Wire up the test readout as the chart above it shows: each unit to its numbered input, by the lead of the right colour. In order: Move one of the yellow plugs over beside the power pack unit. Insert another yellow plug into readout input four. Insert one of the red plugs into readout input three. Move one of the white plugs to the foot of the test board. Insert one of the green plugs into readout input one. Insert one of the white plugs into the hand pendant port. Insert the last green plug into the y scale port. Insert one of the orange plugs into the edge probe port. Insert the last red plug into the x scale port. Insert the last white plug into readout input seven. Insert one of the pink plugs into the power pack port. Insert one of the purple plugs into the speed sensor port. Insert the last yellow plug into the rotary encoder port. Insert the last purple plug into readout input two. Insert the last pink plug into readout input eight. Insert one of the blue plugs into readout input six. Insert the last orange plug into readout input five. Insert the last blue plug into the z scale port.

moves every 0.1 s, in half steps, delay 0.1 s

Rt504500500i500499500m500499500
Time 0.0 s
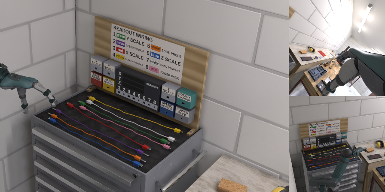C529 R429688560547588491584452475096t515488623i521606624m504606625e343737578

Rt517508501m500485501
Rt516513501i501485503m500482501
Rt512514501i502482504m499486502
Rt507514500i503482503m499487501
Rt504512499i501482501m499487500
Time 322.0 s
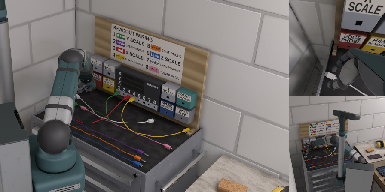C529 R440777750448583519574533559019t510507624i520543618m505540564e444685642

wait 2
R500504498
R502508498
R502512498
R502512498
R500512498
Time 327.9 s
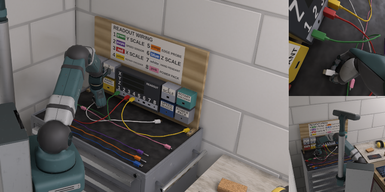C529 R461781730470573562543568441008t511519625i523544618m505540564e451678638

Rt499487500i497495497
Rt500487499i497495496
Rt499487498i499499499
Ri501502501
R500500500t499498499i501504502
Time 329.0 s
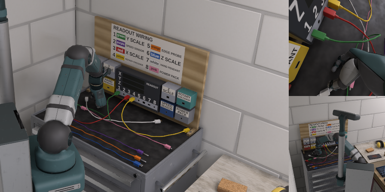C529 R461781730470573562543568441019t510507624i521543618m505540564e451678638

R488462497504492499500
R483452494506482497500
R478452495509472495500
R480462498509466493500
R482474498509464491500
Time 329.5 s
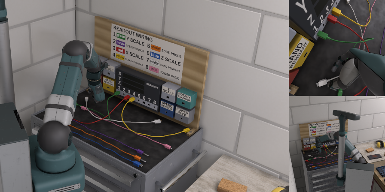C529 R457771729463570561554570453019t510507624i521543618m505540564e449669632

R486482498507464491500
R490484501507464489500
R492486501507464489500
R492488501505464489500
R492490503505464489500
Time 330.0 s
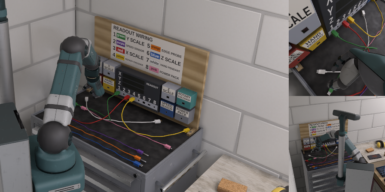C529 R453766728449571549574565483019t510507624i521543618m505540564e448666630

R492490503505464489500
R494490503506464487500
R493492505506464487500
R495492507506464487500
R495494507506466487500
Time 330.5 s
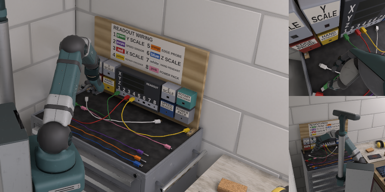C529 R451764729443575534582556513019t510507624i521543618m505540564e448665629

R495494507506466487500
R493494507506464485500
R493494509506464485500
R495496509504466484500
R495496509504466484500
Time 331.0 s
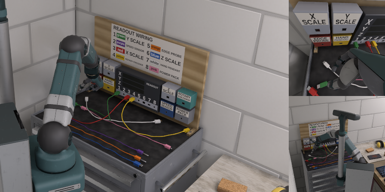C529 R450763731445581520580544540019t510507624i521543618m505540564e447665629

R493496509506466485500
R493496509506468485500
R493498509506468485500
R493498509506466483500
R491498509504466482500
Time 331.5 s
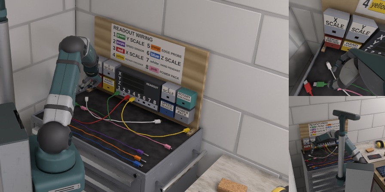C529 R449763733454588509569530566019t510507624i521543618m505540564e447666630

R491498509504466482500
R491498507504468482500
R493498505503482490500
hold
hold
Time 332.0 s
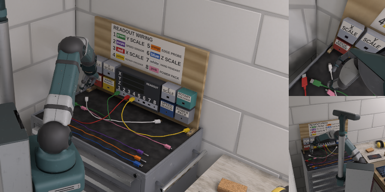C529 R447762735465594501554519582019t510507624i521543618m505540564e446667631

R500500498500500500500
hold
R500500500500498498500
R498498504503486492500
R493498505504474484500
R491500507504468480500
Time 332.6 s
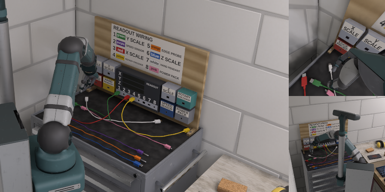C529 R447762735470596500546515587019t510507624i521543618m505540564e445667631

R491500507504468480500
R491500507504468480500
R491500505504468480500
R491502505505468478500
R489502505505468478500
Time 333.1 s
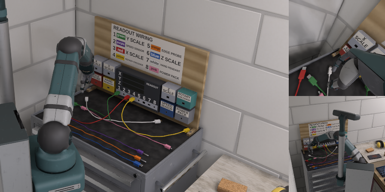C529 R445763737490599498519504598019t510507624i521543618m505540564e444668631

R489502505505468478500
R492504503505470478500
R492504503505470478500
R492504503505470478500
R492504503505470478500
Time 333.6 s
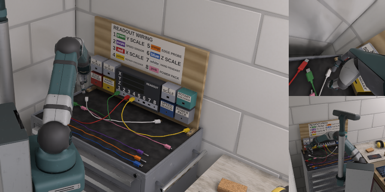C529 R444764738510599502490499599019t510507624i521543618m505540564e442668632

R492506501505470476500
R492508501507470477500
R494510503507470477500
R496514503505470476500
R497520506505472476500
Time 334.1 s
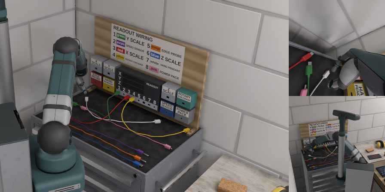C529 R443766739528595512464498593019t510507624i521543618m505540564e441668632

R499524506505472476500
R501526506505472474500
R501528508505472474500
R503530508505472474500
R503524506505478478500
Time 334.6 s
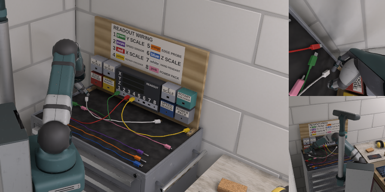C529 R444773742546584528439507579019t510507624i521543618m505540564e440673635

R501518504504486486500
R500508502503492492500
hold
hold
hold
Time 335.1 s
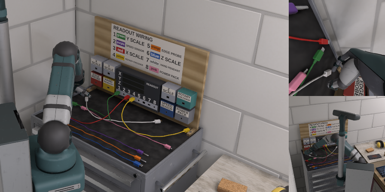C529 R444775743549580533434510575019t510507624i521543618m505540564e440674636

hold
R500506500
R500512500
R502516500
R502514500
R500514498
R500514498
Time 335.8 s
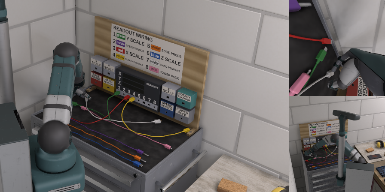C529 R444779743549580533434510575019t510507624i521543618m505540564e440676638

R500512500
R500506500
R504502500
R508500501500502500500
R512500501
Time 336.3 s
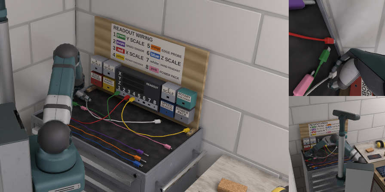C529 R445781743550580533434510575019t510507624i521543618m505540564e440678638

R516500502500502500500
R518500500500502500500
R518500500500504500500
R520500498
R520500498500504500500
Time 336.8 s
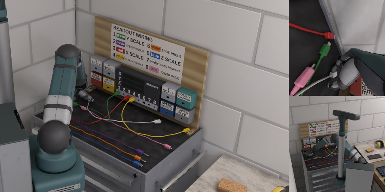C529 R449781744550581532436510577019t510507624i521543618m505540564e442678639

R518498498
R519498496500502500500
R519500494500502500500
R519500496500504500500
R519500496
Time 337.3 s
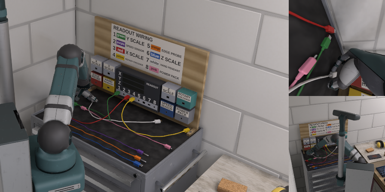C529 R455781743551581530439510578019t510507624i521543618m505540564e444678638

R519500494500502500500
R517500492500502500500
R517500494500502500500
R515500496500502500500
R511500495500502500500
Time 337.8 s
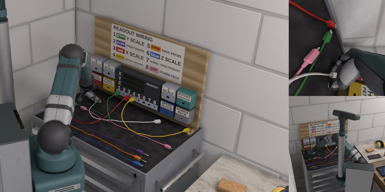C529 R459781741552580529440510580019t510507624i521543618m505540564e446677638

hold
hold
hold
hold
R504498499i499500500
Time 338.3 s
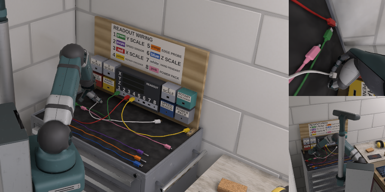C529 R460781741552580529441510580019t510507624i521543618m505540564e446677638

R508498499500502500500
R512500499
R514500500500502500500
R514498498500502500500
R514498498500502500500
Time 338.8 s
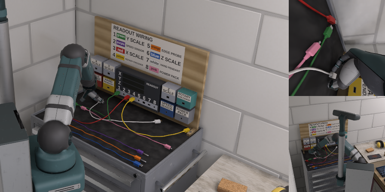C529 R463781741553580528442510581019t510507624i520543618m505540564e447677638

R512500499500502500500
R508500499
hold
hold
hold
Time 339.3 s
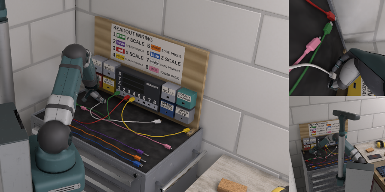C529 R464781741553580527443510582019t510507624i520543618m505540564e448677637

R502500500t502514501i500498498
Rt501513502
Rt501513501
Rt502513500i500499499
Rt503516499i500498498
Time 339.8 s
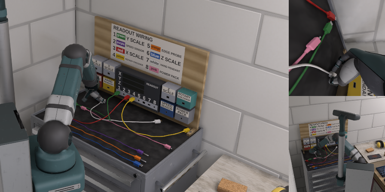C529 R465781741553580527443510582008t511518625i521543617m505540564e448677638

Rt504517499i499495496
Rt505518497i499492494
Rt506520497i497491494
Rt507520496
hold
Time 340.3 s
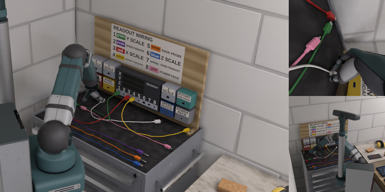C529 R465781741553580527443510582004t511524626i522546618m505540564e448677637

hold
R498494498
R498484498500502502500
R502470500
R504462500500502502500
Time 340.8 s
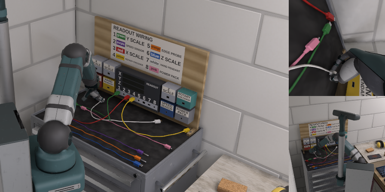C529 R464778740553581527444510582004t512524626i522547618m505540564e448675636

R506460503500504504500
R507460505500506504500
R508460503500506504500
R508462503500506504500
R509472505500506504500
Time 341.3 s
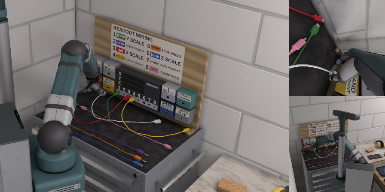C529 R466768741551583524447508584004t512524626i522547618m505540564e448670633

R509484507
R505494507
R502498502
hold
hold
hold
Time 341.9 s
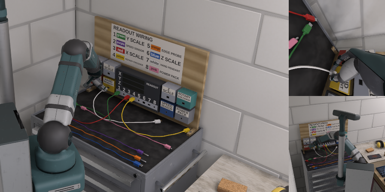C529 R467765742550583523448508585004t512524626i522547618m505540564e449670633

R502498498
hold
R504498499
R504498499500502500500
hold
hold
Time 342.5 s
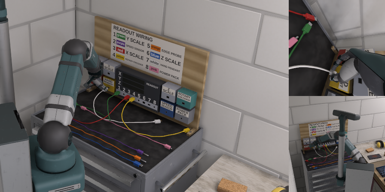C529 R468764742550583523449507586004t512524626i522547618m505540564e449670633

R500500498498500500500
hold
R500500500500500500500
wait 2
R502498500
hold
R502498500
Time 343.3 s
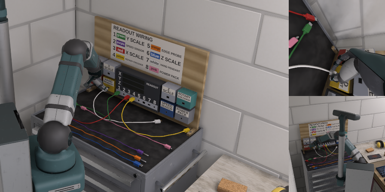C529 R468764742550584522449508586004t512524626i522547618m505540564e449670633

R502500502
R502500502
R502500502
R502500502
R504500502
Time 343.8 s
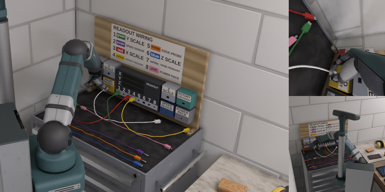C529 R469764743550583522449508586004t512524626i522547618m505540564e449670633

R504500502
R501500504
hold
R501500504
hold
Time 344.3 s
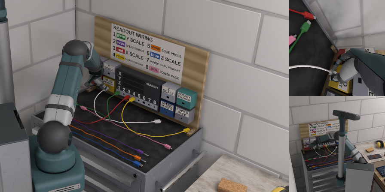C529 R469764743550584522449508586004t513524626i522547618m505540564e449671634

R501498504
R503498506
R503500506
hold
hold
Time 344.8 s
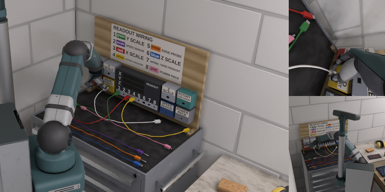C529 R469764744550584522449508586004t513524626i522547618m505540564e450671634

hold
R503502506
R503502508
R505500509
R507500509
R507502511
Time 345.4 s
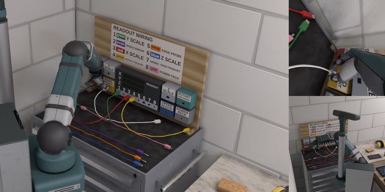C529 R469764744551584522449508586004t514524626i522547618m505540564e450672634

R506502513
hold
hold
hold
R503504506t499505499i500499500
R503504504500500500500
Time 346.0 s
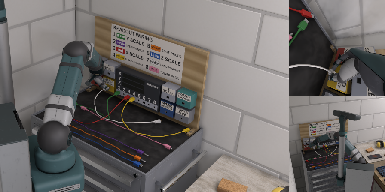C529 R470764745551583522449508586006t515522626i523547618m505540564e450672635

R500504502
R496504498498502502500
R493500493t500504499i499498499
R493500491498502502500
R493502491498502504500
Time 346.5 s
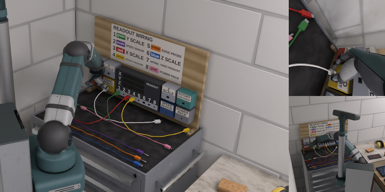C529 R469765744550585520450509586004t513525625i523547619m505540564e450672634

R493502493496502503500
R495502493496502503500
R497502494496504503500
R497504494496504503500
R499504496496502503500t501503499
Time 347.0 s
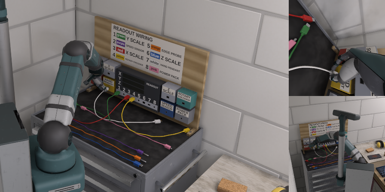C529 R468765742547587515452511587004t513525625i522547619m505540564e449672634

Rt501504499
Ri500499499
Rt501504500
hold
Rt500504499
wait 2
R500500502t500504499
hold
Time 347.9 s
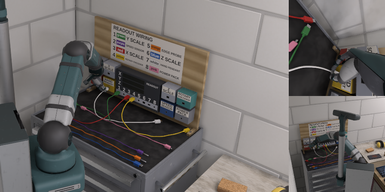C529 R468766742547587514453511587001t513527624i522546618m505540564e449672634

hold
Rt503509500i498493497
Rt503508501
Ri497494497
R500502502500500500500i499499500
Rt501506499i500501501
Ri501502501
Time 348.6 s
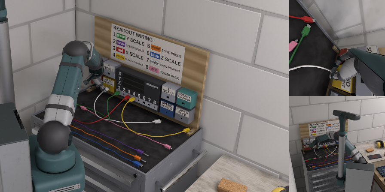C529 R468766742547587514453511587000t515529626i520540616m505540564e450672634

Ri500502500
Ri500501500
hold
hold
Rt499490499i500502502
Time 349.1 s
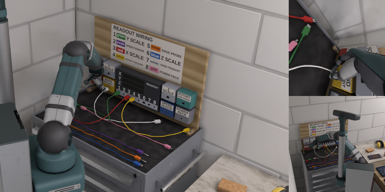C529 R468766742547587514453511587000t515529626i521541616m505540564e450672634

Rt499485500
Rt499481500
Rt498481499
Rt498485498i500503502
Rt498490498i500504503
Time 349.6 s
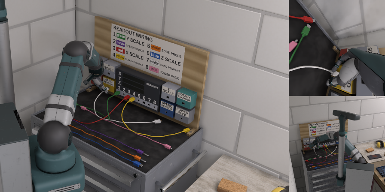C529 R468766742547587514452511587023t513503625i520542617m505540564e449672635

Rt499496499
Rt500500499i499505503
hold
Ri500504501
hold
Ri501504501
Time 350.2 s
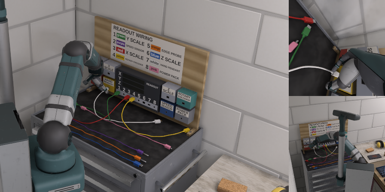C529 R468766742547587514452511587024t512502624i520544618m505540564e449672634

Ri500501500
R501500504
R499500506
R499500508i500501501
R499500508
R497500506
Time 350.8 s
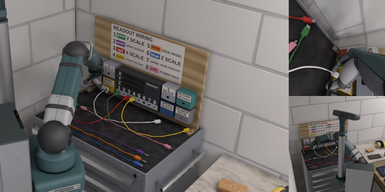C529 R467766743547587514452511587023t512502624i520541616m505540564e449673635

R497502506i500502501
R499502506500500500500
R501504506
R503504506
R505504507
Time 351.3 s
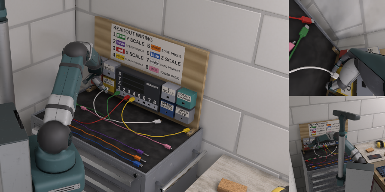C529 R467766744546587514452511587022t512502624i520539614m505540564e449674636

R505506507i500502502
R507506507i500503502
R509506507
R509506507
R511506505
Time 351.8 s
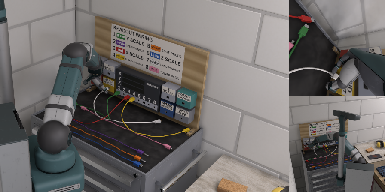C529 R467767744547587514452511587021t512502624i520536612m505540564e449676637

Ri500503503
R511502505
hold
hold
hold
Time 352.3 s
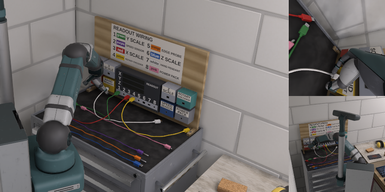C529 R467768744547587514452512587019t512502624i520534610m505540564e450676637

Rt500506501i500503503
hold
Rt499506501
Rt500506500
R503502506t500506500
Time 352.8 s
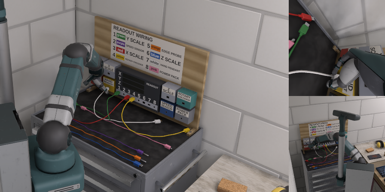C529 R468768744547587514453511587011t512509625i519531608m505540564e450676637

Rt501506500i501504503
Rt500505500
R503502506500500500500t500504500
Rt499505500
hold
